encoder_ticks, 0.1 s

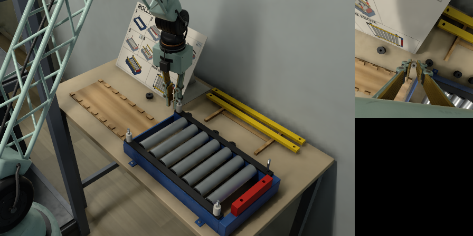R joints -14 39 107 0 34 -1, 753 182 61, 1 0 -100, 26 -97 0, 19. Torso joints 55. Camera -42 -694 990, 52 55 -65, 73 -68 0
1887,2487,3267,2045,2433,2041,19,55

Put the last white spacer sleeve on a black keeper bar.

1901,2449,3259,2047,2485,2025,11,55
